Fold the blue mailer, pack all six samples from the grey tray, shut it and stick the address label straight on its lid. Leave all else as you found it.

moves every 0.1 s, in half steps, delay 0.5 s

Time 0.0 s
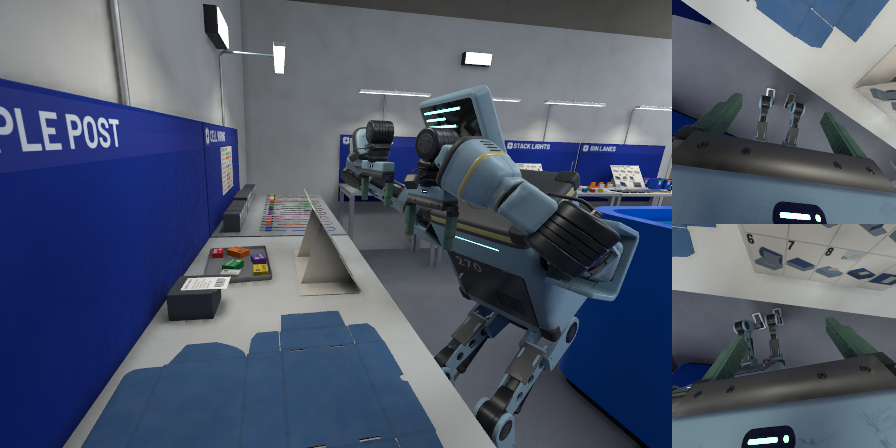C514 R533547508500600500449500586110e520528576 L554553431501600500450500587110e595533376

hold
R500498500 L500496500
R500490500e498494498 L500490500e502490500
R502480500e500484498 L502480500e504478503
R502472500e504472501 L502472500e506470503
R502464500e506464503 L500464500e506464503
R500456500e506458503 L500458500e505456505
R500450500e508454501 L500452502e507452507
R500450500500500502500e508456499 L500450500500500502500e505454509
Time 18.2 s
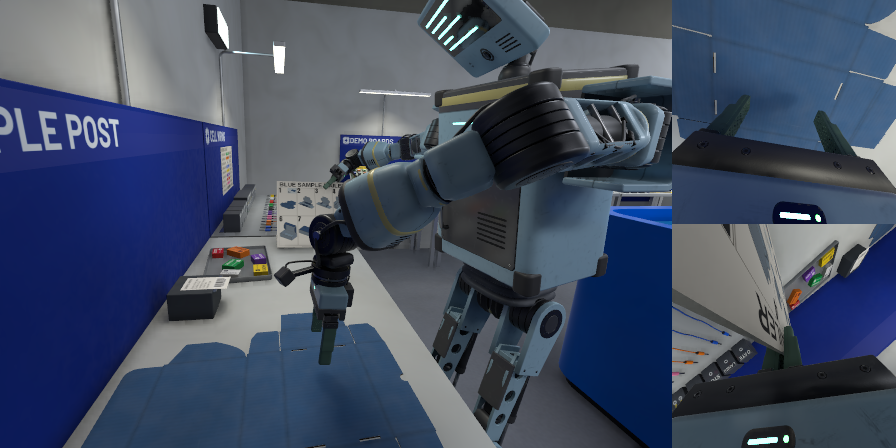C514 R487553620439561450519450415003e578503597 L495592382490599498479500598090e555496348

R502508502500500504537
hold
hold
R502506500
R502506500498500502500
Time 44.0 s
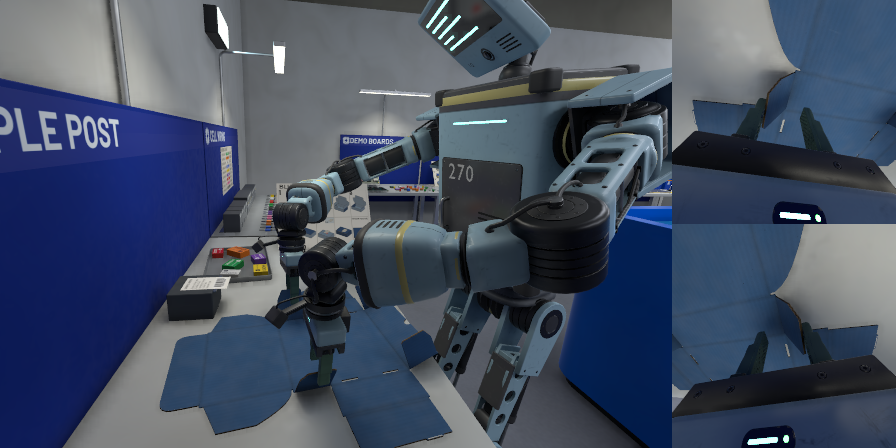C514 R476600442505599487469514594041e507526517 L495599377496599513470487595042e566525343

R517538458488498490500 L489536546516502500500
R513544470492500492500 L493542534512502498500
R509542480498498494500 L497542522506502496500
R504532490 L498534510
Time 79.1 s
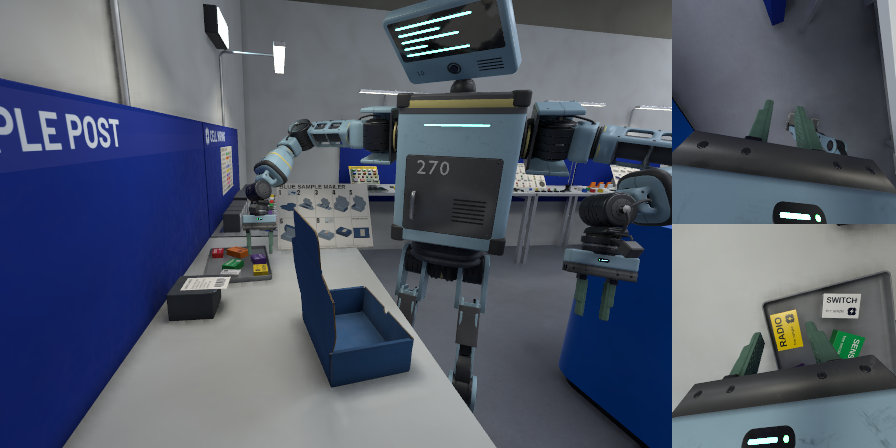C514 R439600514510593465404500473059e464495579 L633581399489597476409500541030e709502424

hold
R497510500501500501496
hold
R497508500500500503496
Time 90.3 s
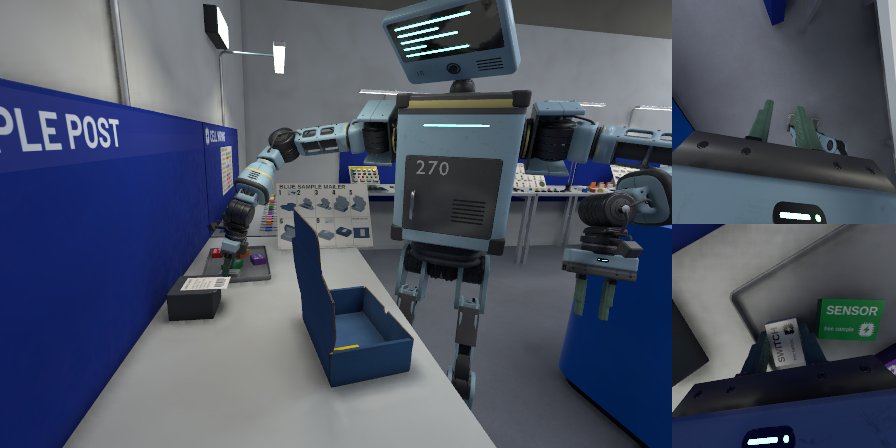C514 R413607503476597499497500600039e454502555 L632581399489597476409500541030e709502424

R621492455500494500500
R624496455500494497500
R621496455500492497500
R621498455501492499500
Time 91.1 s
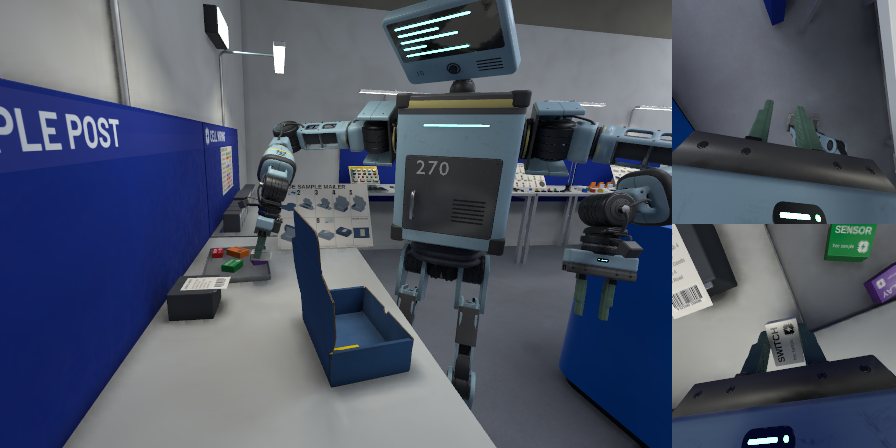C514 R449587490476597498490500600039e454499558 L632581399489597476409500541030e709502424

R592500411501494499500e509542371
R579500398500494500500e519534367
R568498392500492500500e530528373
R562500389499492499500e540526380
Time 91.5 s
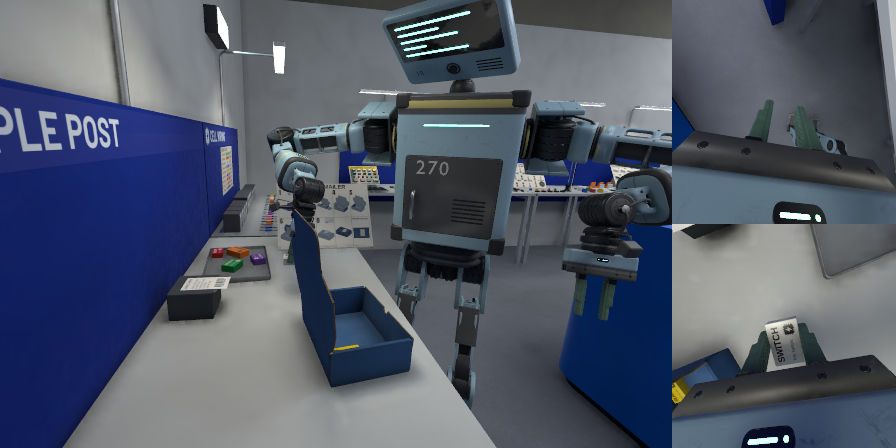C514 R475586479476597496485500599039e452506541 L632581399489597476409500541030e709502424

R562498386499494499500e548520386
R562498386500494500500e555516390
R562498386499492501500e563512396
R564500388497492500500e569508405
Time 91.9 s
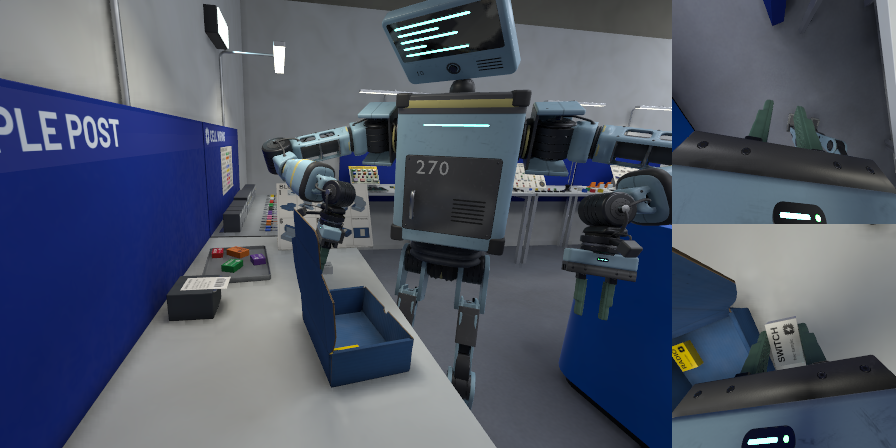C514 R494586459476597496480500598039e456514512 L632581399489597476409500541030e709502424

R562498386497492500500e576504409
R561498388499492499500e584502415
R556500395499494499500e584500426
R533498434497496500500
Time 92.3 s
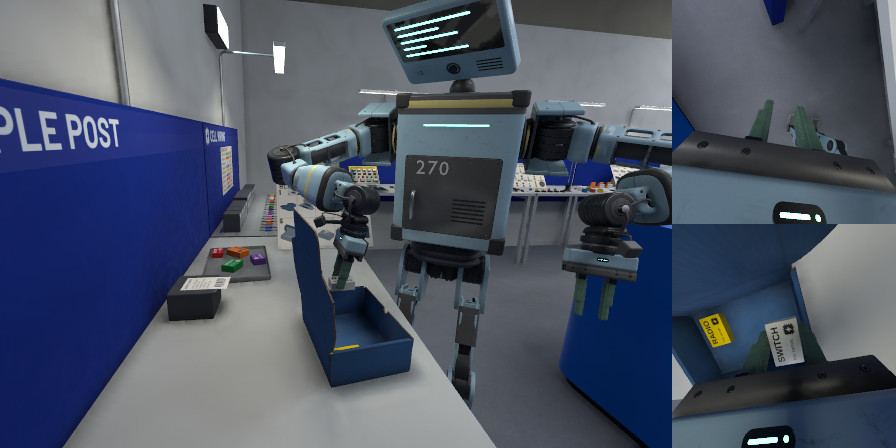C514 R507586435477597495475499597039e468518488 L632581399489597476409500541030e709502424

R510500479
hold
hold
hold
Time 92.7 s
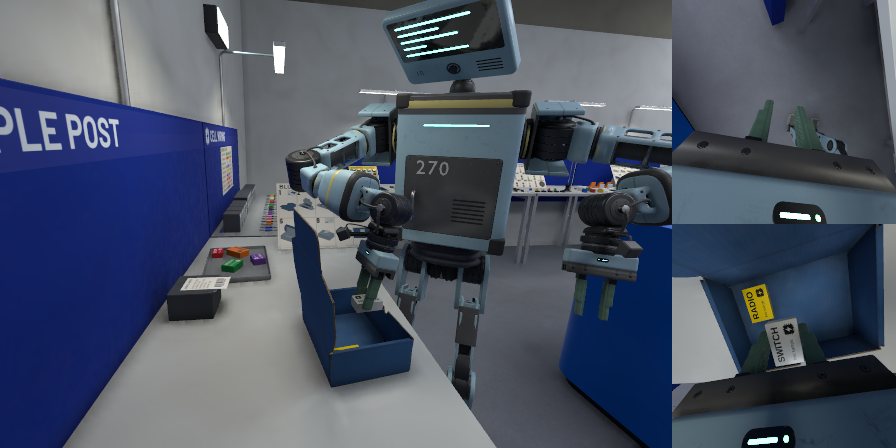C514 R520586413477597494470499596039e481519473 L632581399489597476409500541030e709502424

hold
R499538499
R497574500
R497586500
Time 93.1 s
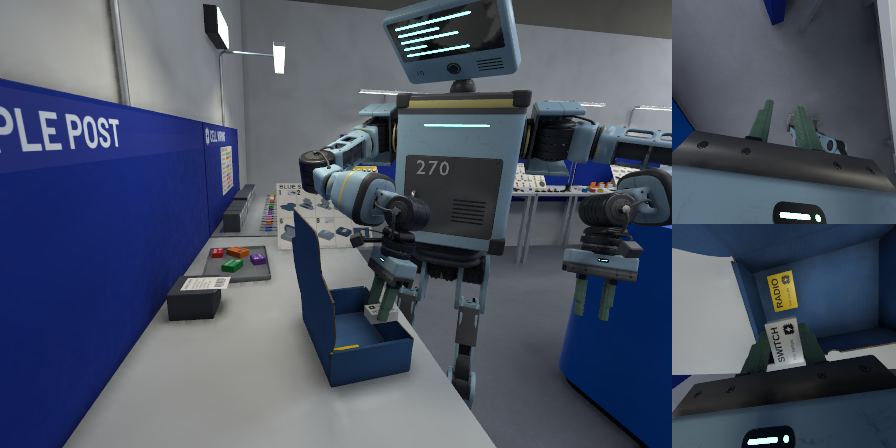C514 R524586405477597492469500595039e488518468 L632581399489597476409500541030e709502424

R499574499
R500560500
R500544500e516516499
R500530500e511508497
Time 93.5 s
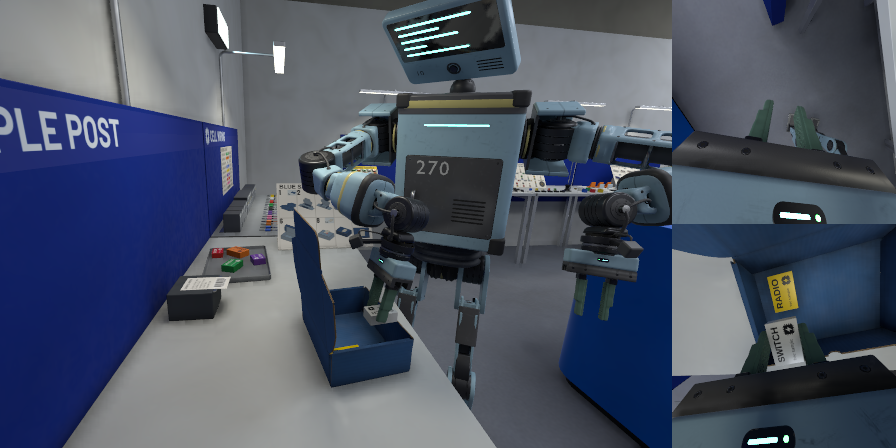C514 R524592405477597493469500595039e490523468 L633581399489597476409500541030e709502424

R500520500500500500514
R499512501500500500509
hold
R500500500
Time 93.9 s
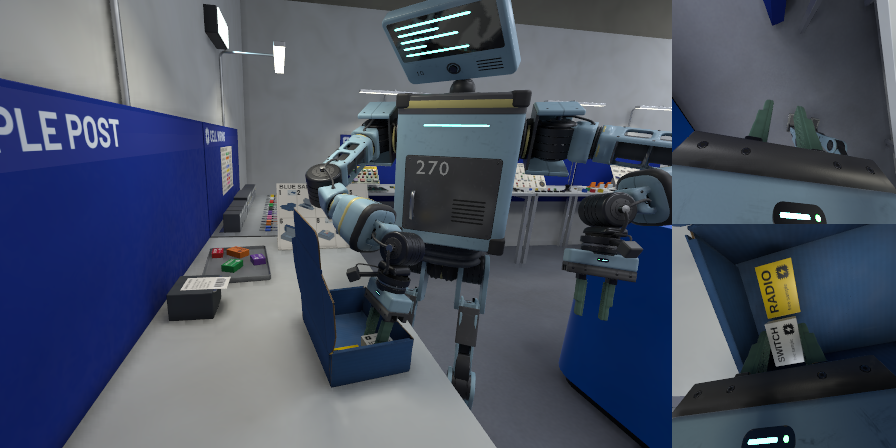C514 R524606405477597493469500595039e493528469 L632581399489597476409500541030e709502424

hold
hold
hold
hold
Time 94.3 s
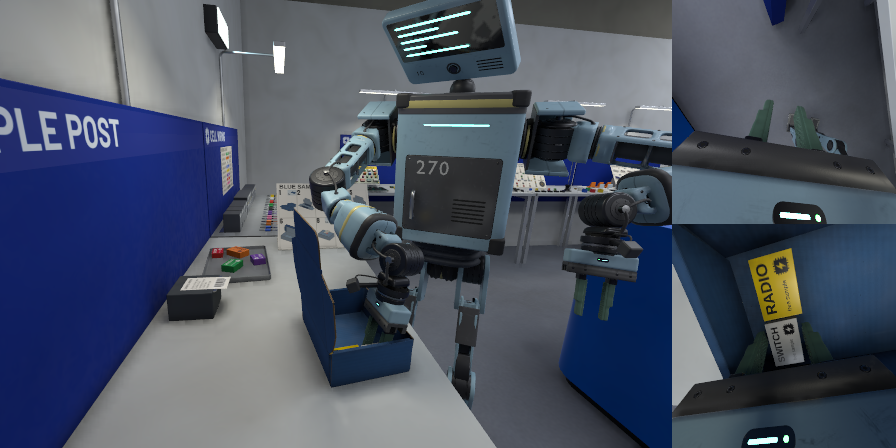C514 R524611405477597492469500595053e495530469 L633581399489597476409500541030e709502424

R500470500
R500438500
R500402500
R499388507500498500521e462444498
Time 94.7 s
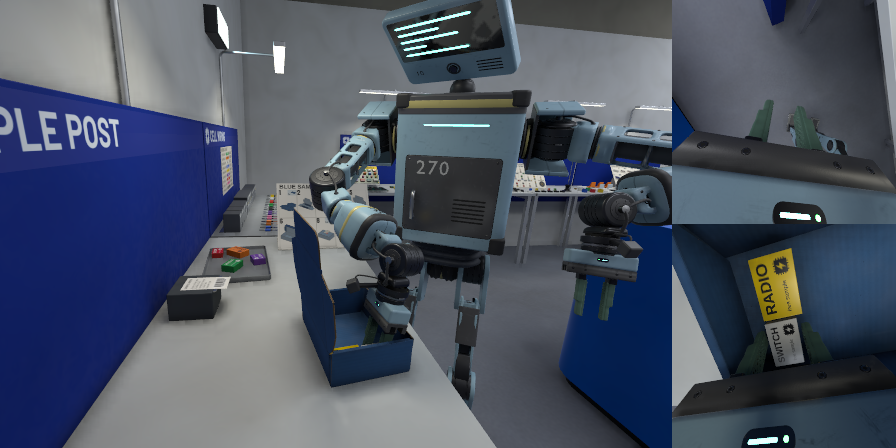C514 R524611405477597492469500595048e495530469 L632581399489597476409500541030e709502424

R480402537501492501500
R460436573501486501500
R444470600499480501500
R436492612499478501500e410484594
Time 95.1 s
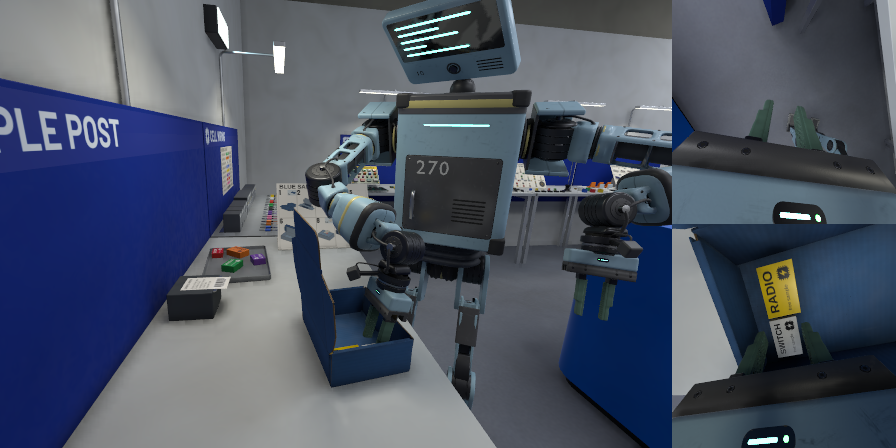C514 R524601405477597492469500595048e493527469 L632581399489597476409500541030e709502424

R436502615500476503500e417482604
R436502615500476503500e425482612
R436502615499478501500e435480622
R436502615499478501500e445478632
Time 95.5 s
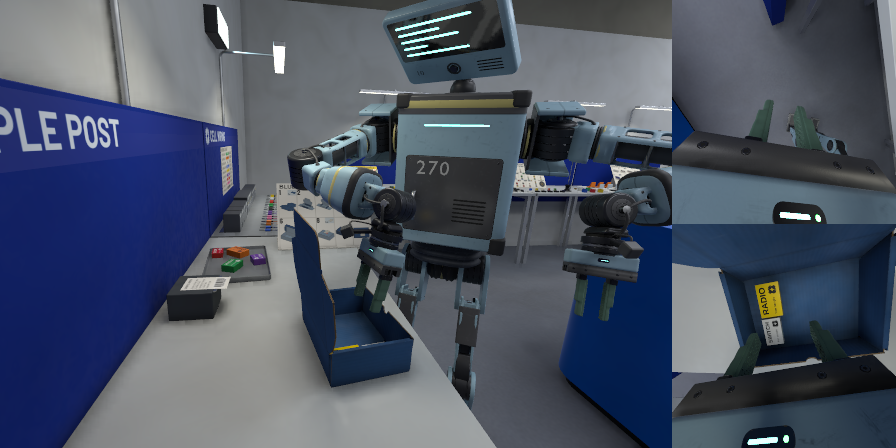C514 R516583418477597488459501591069e475517479 L633581399489597476409500541030e709502424

R435500614500476503500e457472640
R435504614500476503500e471468648
R429504608499478501500e485462657
R422506604499478501500e501456658
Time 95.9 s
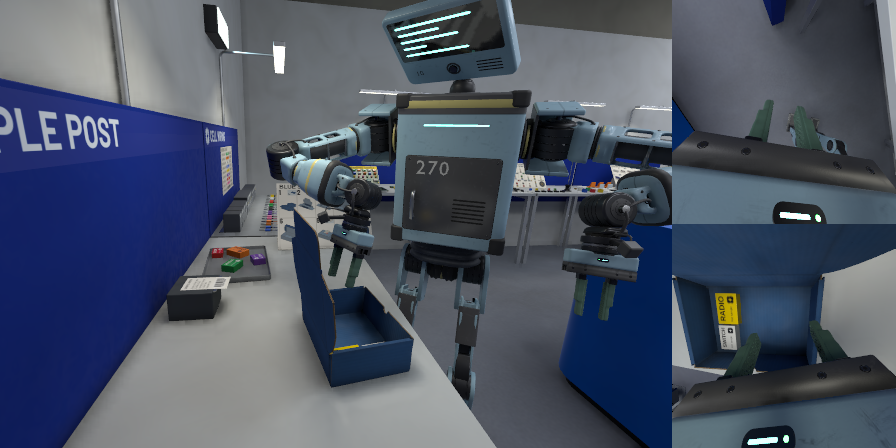C514 R502583443478596483444502583069e458512503 L633582399489597476409500541030e709502424

R413510597497476503500
R404512585497476503500
R397514578499478504500
R393516574499478504500
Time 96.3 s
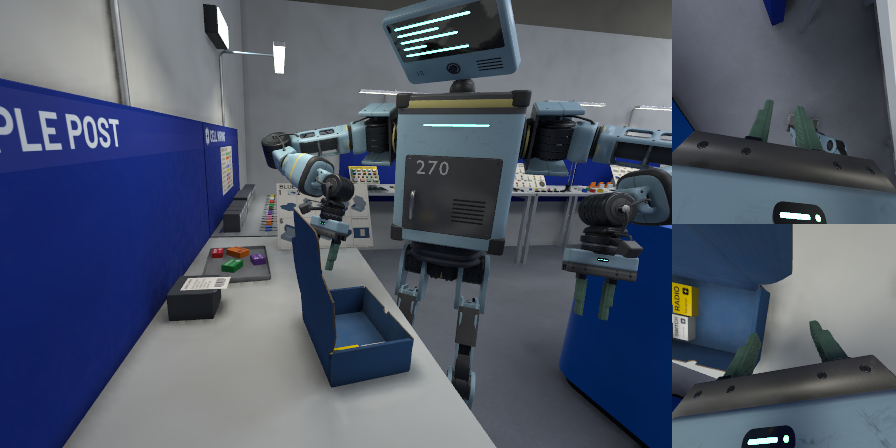C514 R489583464480595478431502573069e452508527 L632581399489597476409500541030e709502424

R392516572497476503500
R392516572497476503500
R395516569499478504500e521478533
R399514565499478504500e510480513
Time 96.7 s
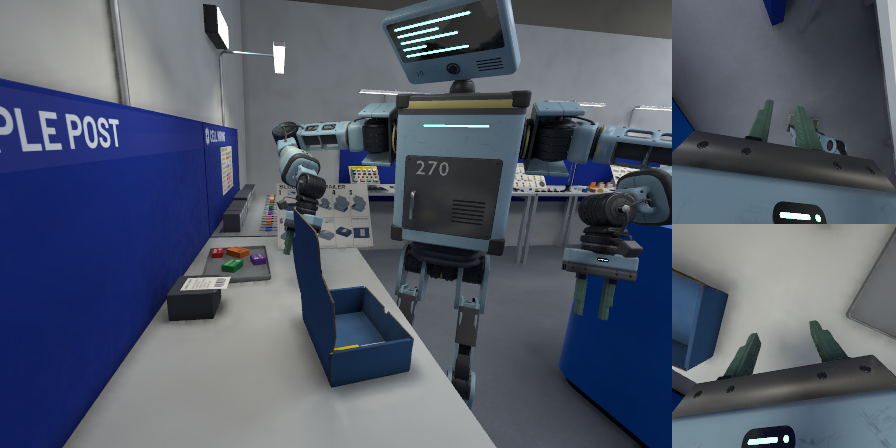C514 R470585484483595473420502559069e455498560 L632581399489597476409500541030e709502424

R409512558499480504500
R420512553499482504500
R424512549497484503500
R424514551499484501500
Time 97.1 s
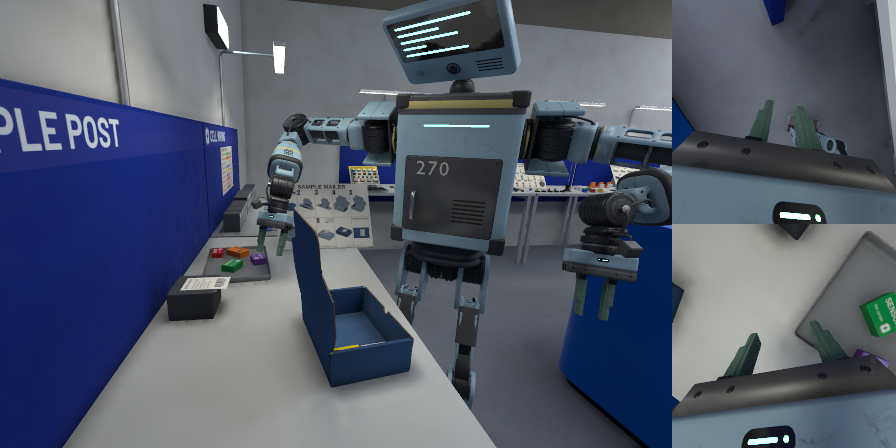C514 R444589502487594468410502543069e464489578 L633581399489597476409500541030e709502424

R423514553500482503500
R432512547500484503500
R462506526
R490502507500496500500
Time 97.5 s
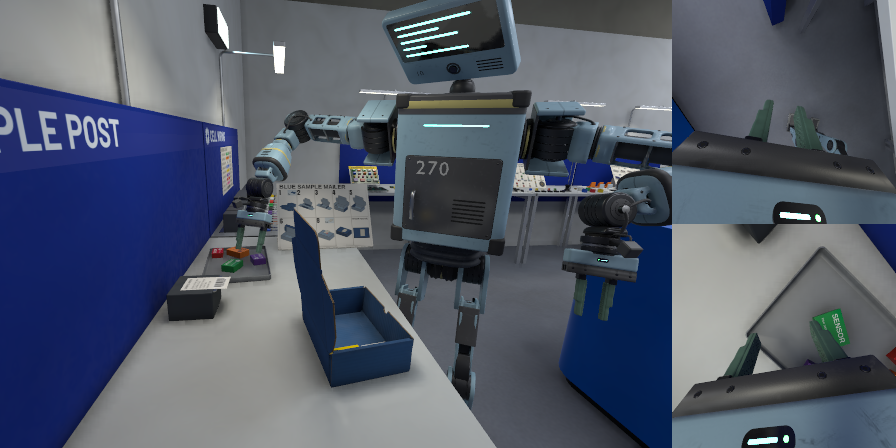C514 R425592514490593465405501530069e464487578 L633581399489597476409500541030e709502424

hold
hold
R501526499500502500500
R504552499
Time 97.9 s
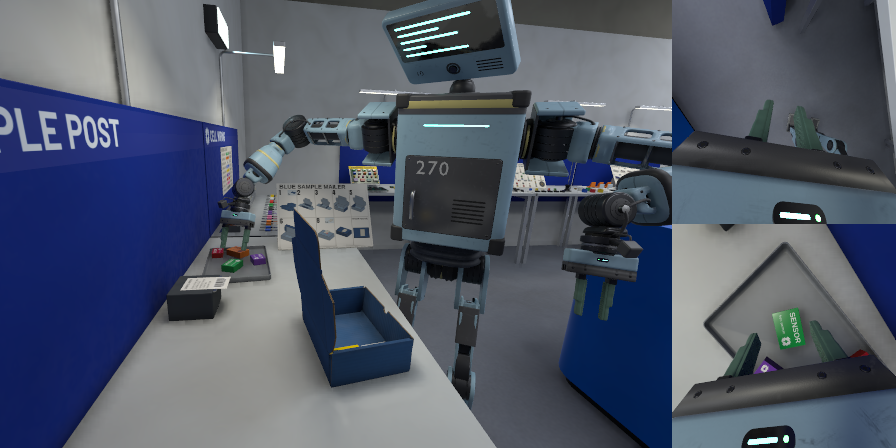C514 R412594522492593463402500521069e463491577 L632581399489597476409500541030e709502424

R503560497
R499554499
R500544500501500501500
R500532503
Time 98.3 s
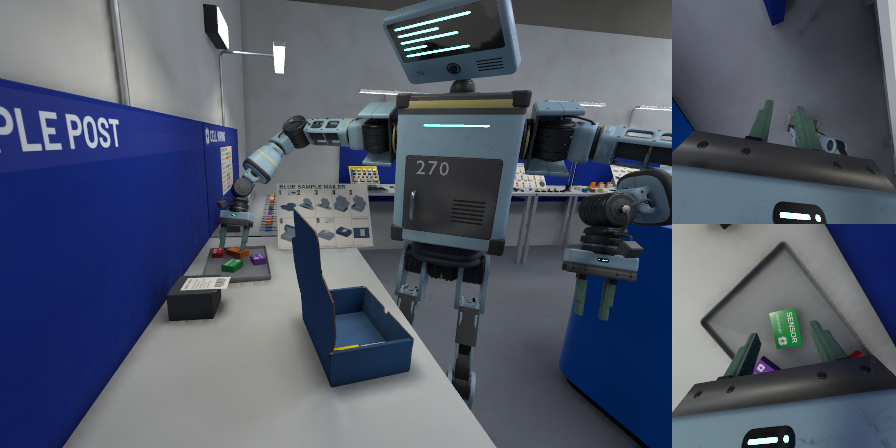C514 R412595522493593463402500520069e463492576 L633581399489597476409500541030e709502424

R500516503
R500504500
hold
R500500500500500500496
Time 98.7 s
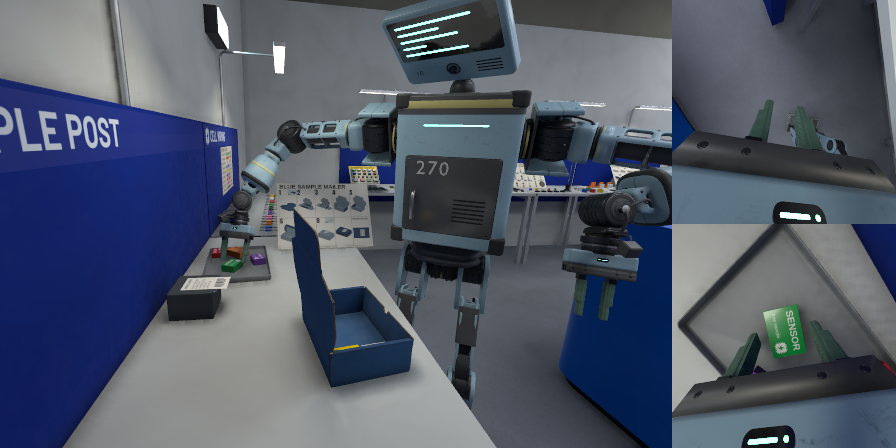C514 R413608522493593463402500520069e458497568 L632581399489597476409500541030e709502424

hold
R500500500500500500496
hold
R500500500500500500496
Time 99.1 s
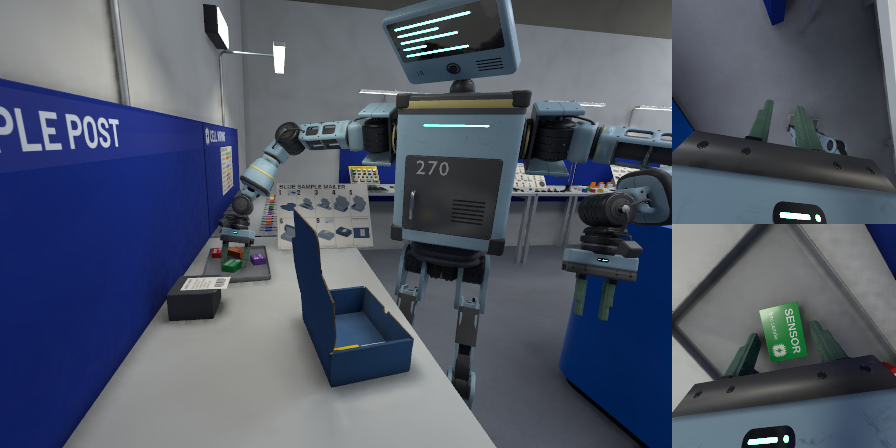C514 R413610522493593464402500520069e457498566 L632581399489597476409500541030e709502424

hold
R500500500500500500496
hold
R500500500500500500496
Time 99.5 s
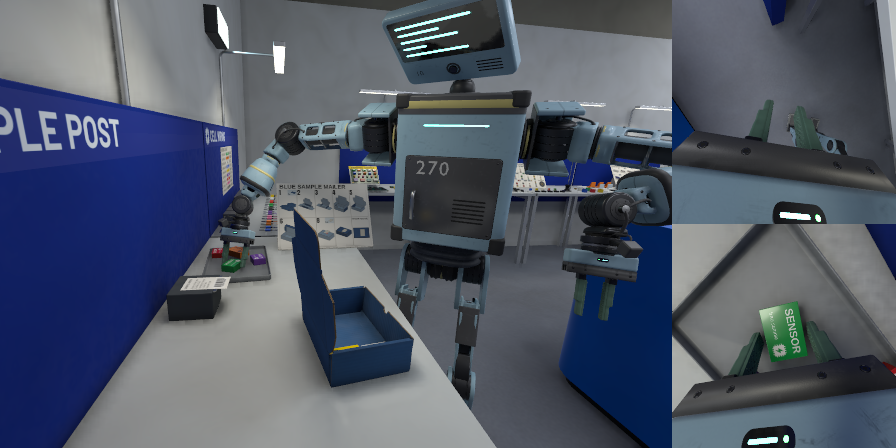C514 R413610522493593464402500520061e457498566 L632581399489597476409500541030e709502424

hold
R500500500500500500496
hold
R500500500500500500496
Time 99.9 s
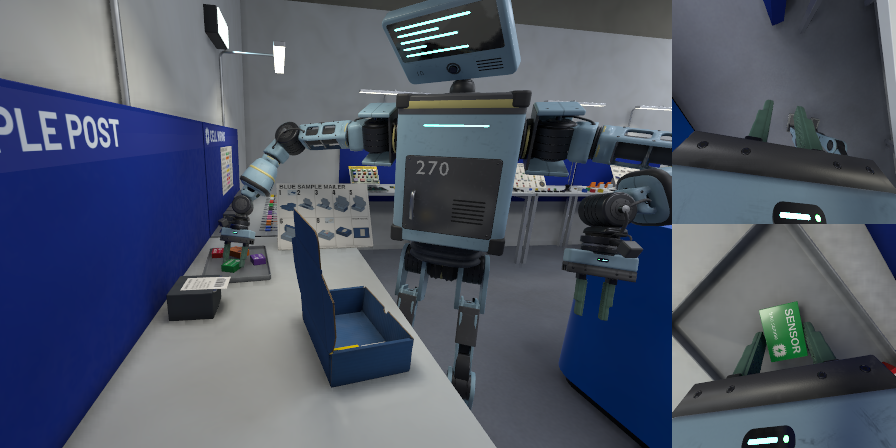C514 R413610522493593464402500520053e457498566 L632581399489597476409500541030e709502424

hold
R500500500500500500496
hold
hold
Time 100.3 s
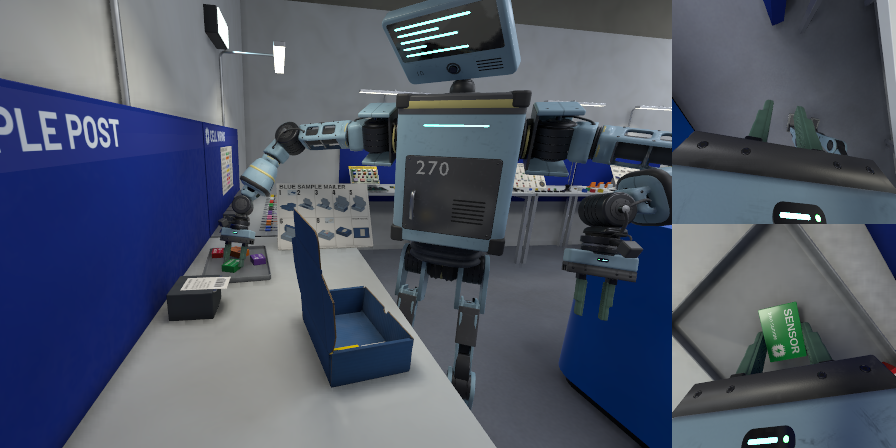C514 R413610522493593464402500520047e457498566 L632581399489597476409500541030e709502424

R500482500
R501458499
R509428494
R516408490
R530420482499506499500
R548452467499516499500
R561476454500520500500
R564486451500520500500
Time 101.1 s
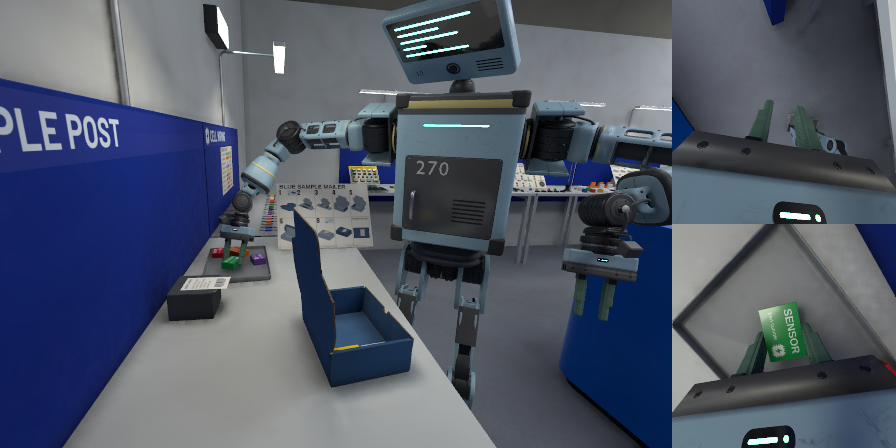C514 R413604522492593464402500520047e460494573 L632581399489597476409500541030e709502424

R566492453499518499500
R566496456497518497500
R567498457499518499500
R573500451499520499500
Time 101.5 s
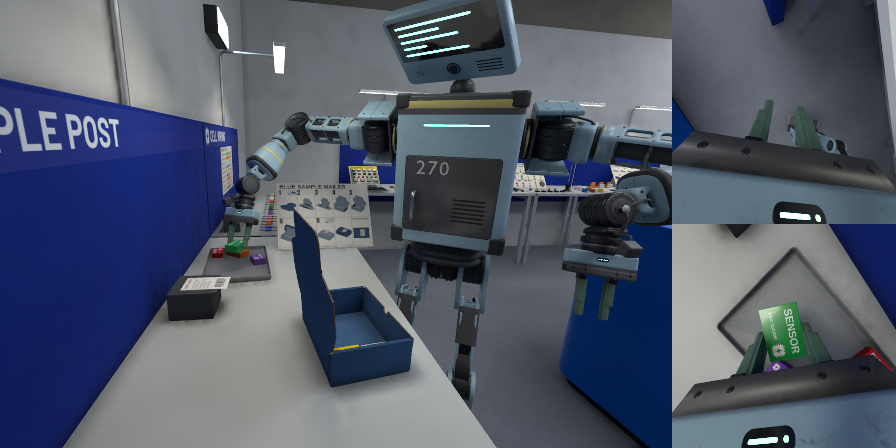C514 R421590517489593465404500528047e465485579 L633581399489597476409500541030e709502424

R580498444499522499500
R587496440501526499500
R597498433501528499500
R604498429500530500500
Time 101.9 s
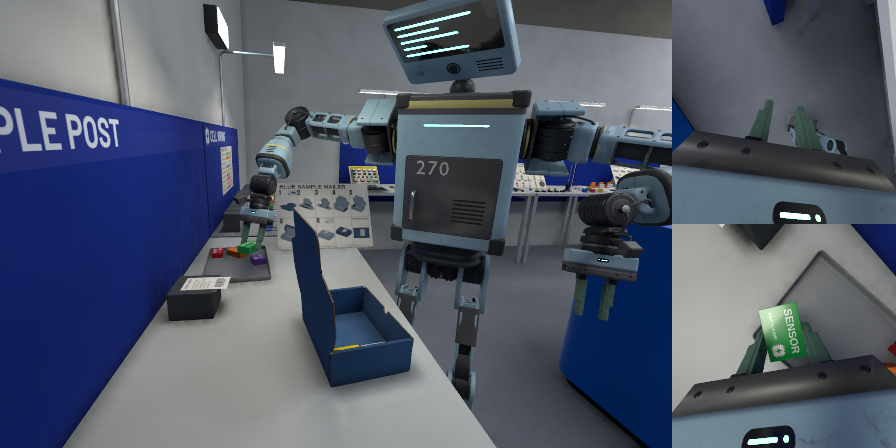C514 R435588507485593466409500541047e464484578 L632581399489597476409500541030e709502424

R606496428500532500500
R603496422499534499500
R597496416499534499500
R587498409500532500500e488576350
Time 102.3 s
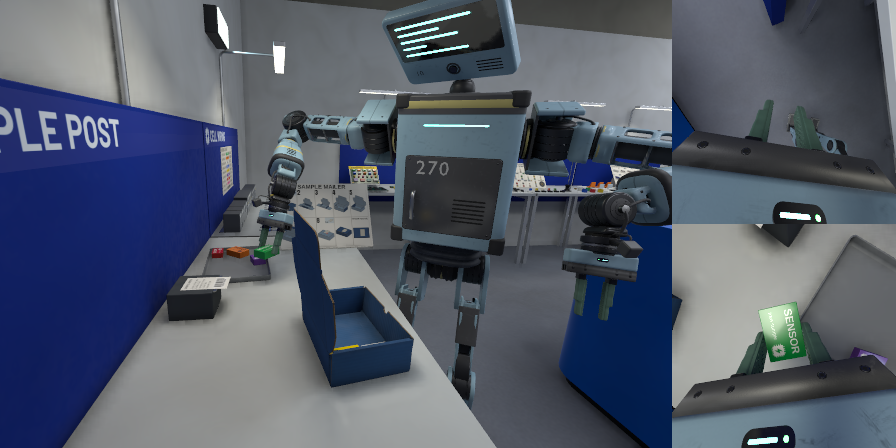C514 R450588497480593469416500554047e462488575 L632581399489597476409500541030e709502424

R575498396500528500500e503566340
R564500388500526500500
R558500385501528499500
R555498385500530500500e547532356
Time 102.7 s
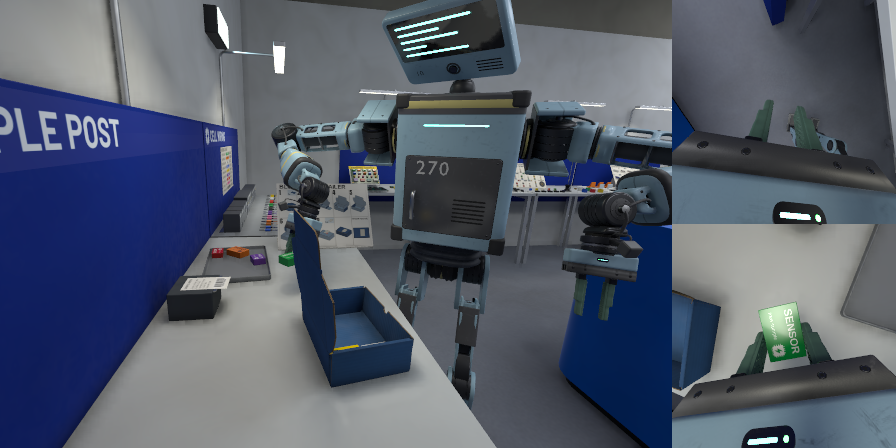C514 R473587481473593474431500572047e454501556 L632581399489597476409500541030e709502424

R555500385500530500500e557520363
R542498409500522500500
R522498456
R504500493
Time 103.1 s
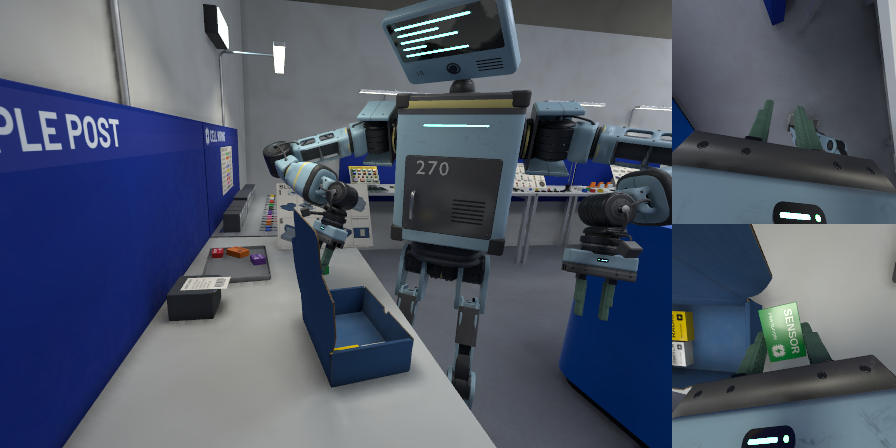C514 R491586456467593482451500587047e456519515 L632582399489597476409500541030e709502424

R499500504497500500500
hold
hold
R492538497500496500500
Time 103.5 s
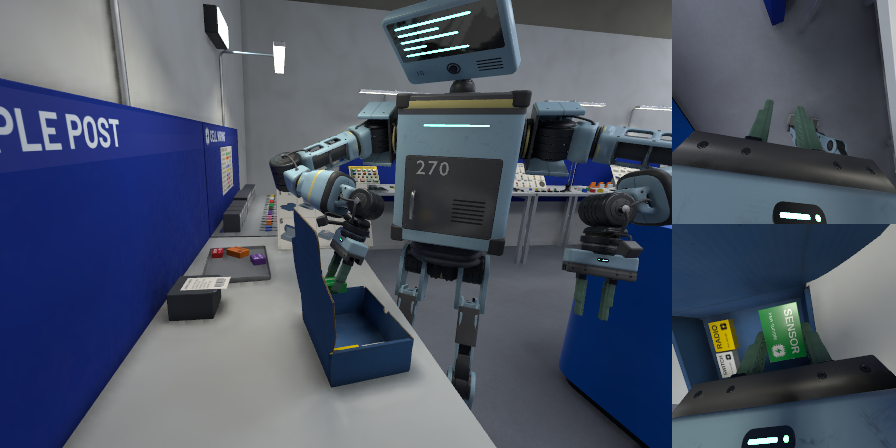C514 R502586434464593489468499595047e466522494 L633582399489597476409500541030e709502424

R486574494
R489586497500496500500
R496576499e514526500
R500560500
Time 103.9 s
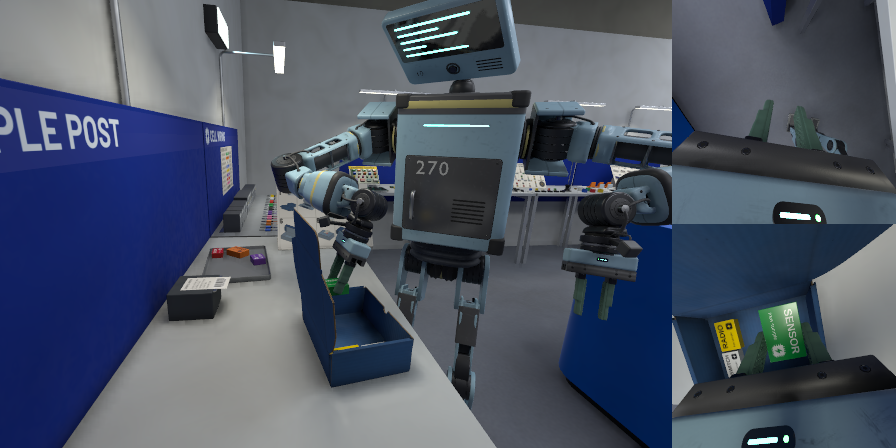C514 R502586435464593488469500595047e466523494 L632581399489597476409500541030e709502424

R500544500
R500532500
R500520500500500500514
R500510500500500500509
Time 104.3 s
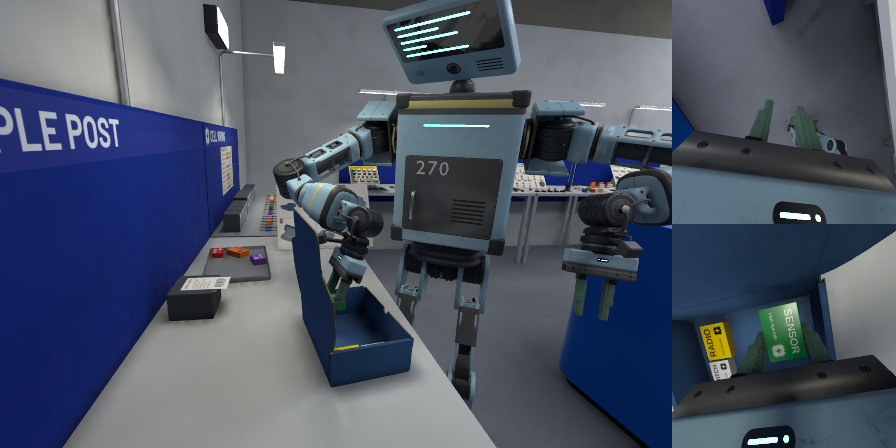C514 R500599434465593488467500594047e468528495 L632581399489597476409500541030e709502424

hold
hold
hold
hold
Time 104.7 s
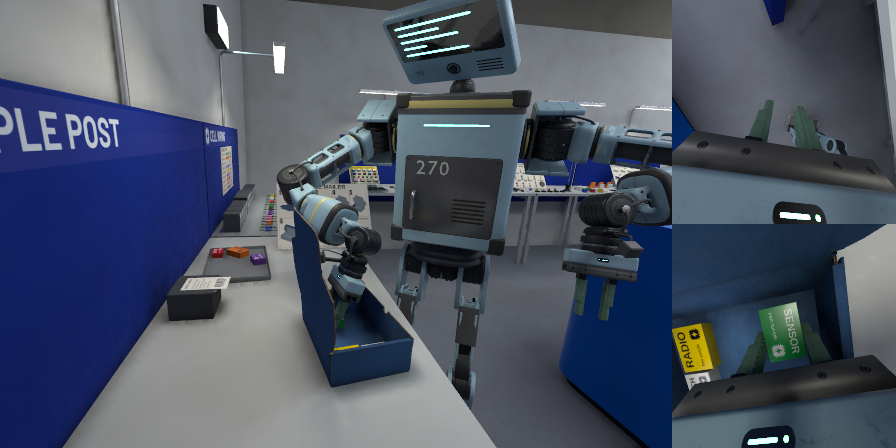C514 R500610434465593487466500594048e470532495 L632581399489597476409500541030e709502424

R500470500
R500436500
R500402500e476456498
R497388508500500500521e472446502
R483404539
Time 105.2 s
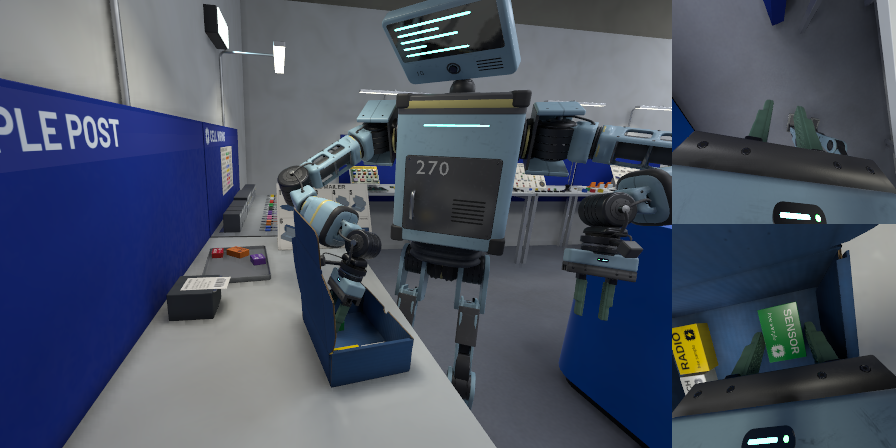C514 R500611434465593487466500594056e471532495 L632581399489597476409500541030e709502424

R464436577503498500500
R449470605503496500500
R442492618500496500500
R439502621500496500500
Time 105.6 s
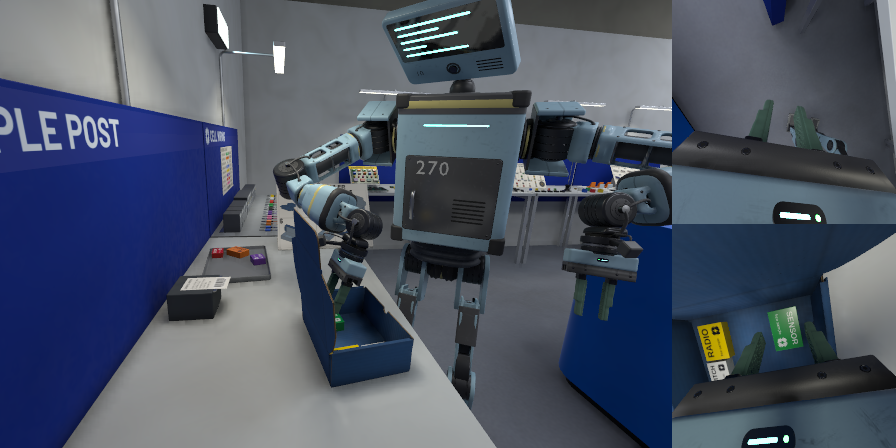C514 R500595434465593487466501594058e467527495 L632581399489597476409500541030e709502424

R439504618e476452635
R436506615501496501500
R431510612
R427516611501496499500
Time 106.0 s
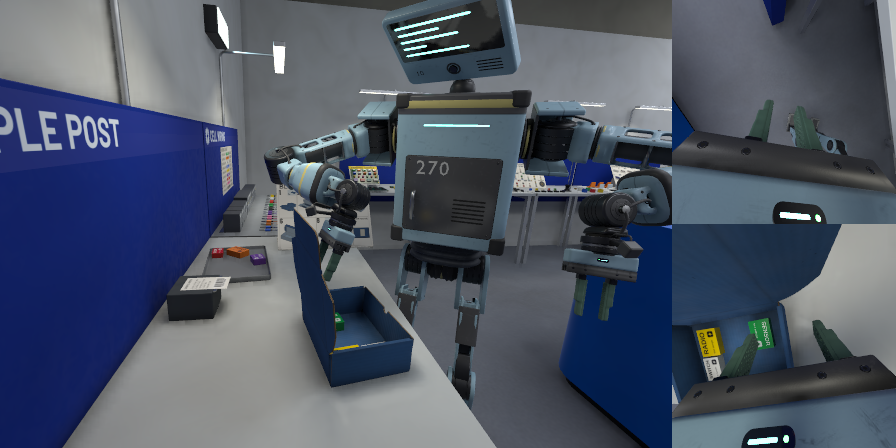C514 R489583455465593486464500593077e455517517 L632581399489597476409500541030e709502424

R425516607501494499500
R422518607500494500500
R421518605
R421518605500496500500e544440580
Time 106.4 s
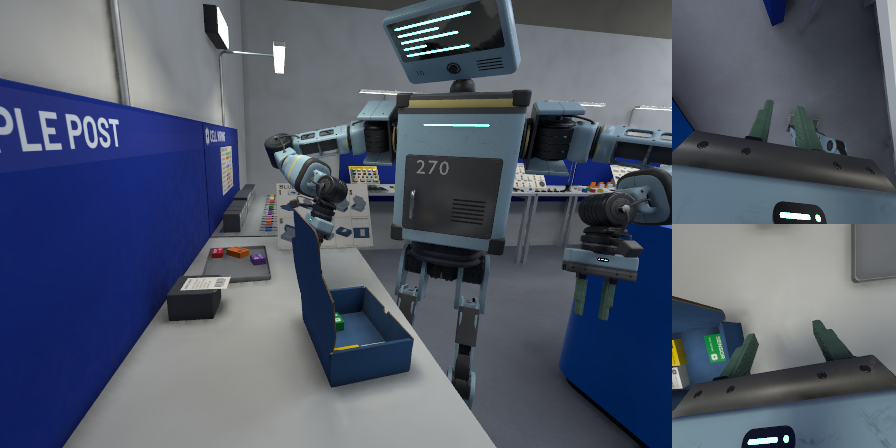C514 R475584480465593485461500592077e453506547 L633581399489597476409500541030e709502424

R421518605500496500500
R422518604500496500500
R422516604500496500500
R421518605500496500500
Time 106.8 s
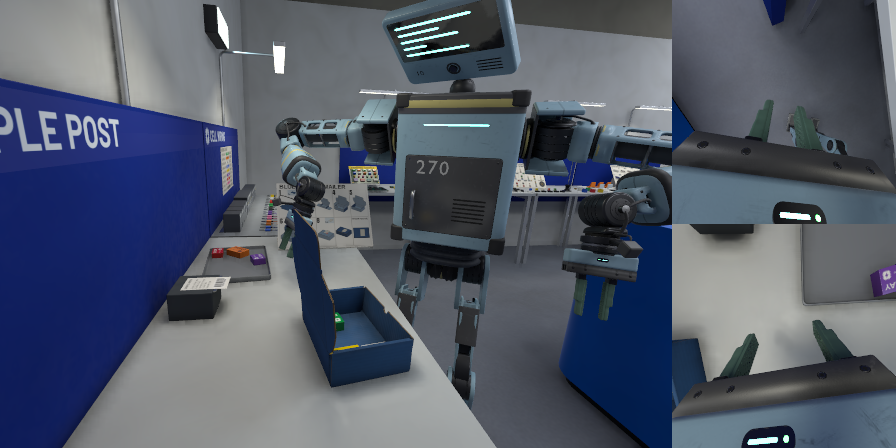C514 R458588503466593484457500591077e460490571 L633581399489597476409500541030e709502424

R425516598499496501500
R454508559
R486502520501498501500
hold
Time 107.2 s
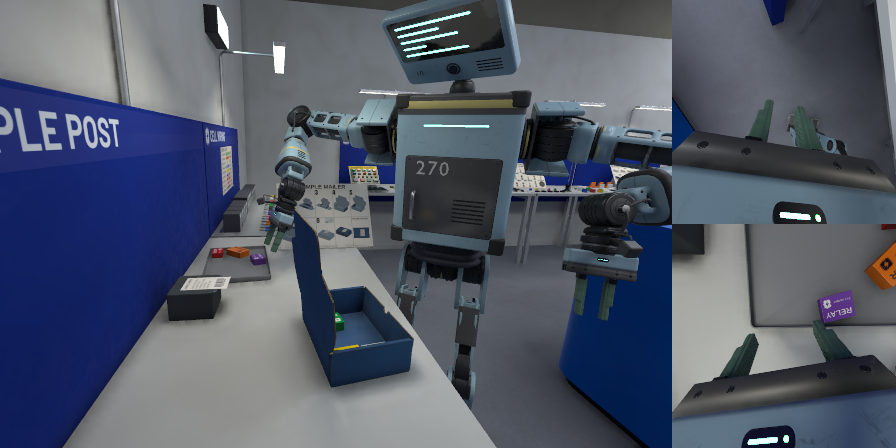C514 R443592523467593483455500589077e466482581 L633581399489597476409500541030e709502424

hold
hold
hold
R497528500500504500500
